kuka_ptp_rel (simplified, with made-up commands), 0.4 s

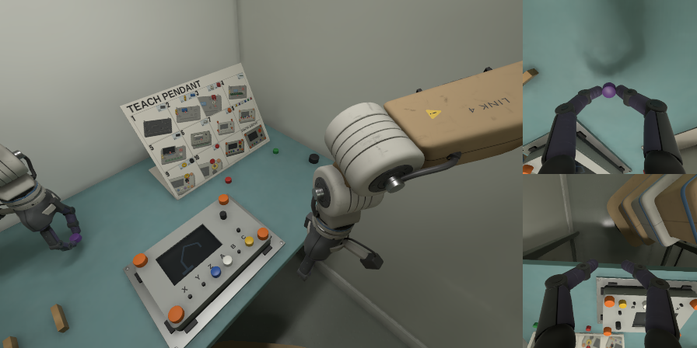R joints 107 6 -107 115 -69 8 59, 297 -89 107, 0 0 -100, -77 64 0, 34, tips 0 -26 146, 0 25 147. L joints 100 68 -113 96 -75 1 -43, 345 487 58, 0 1 -100, 94 33 0, 18, tips 0 16 146, 0 -18 147. Torso joints 532. Base. Camera 100 8 563, 69 4 -72, 7 -100 0

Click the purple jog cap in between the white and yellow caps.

R: PTP_REL {A1 -0.21, A2 -0.14, A3 -0.15, A4 -0.10, A5 0.07, A6 -0.23, A7 0.01}
L: PTP_REL {A1 1.45, A2 -12.12, A3 -1.24, A4 9.05, A5 1.65, A6 -0.12, A7 20.61}
L: GRIP(3.3)
SET_torso({t1 1.6})
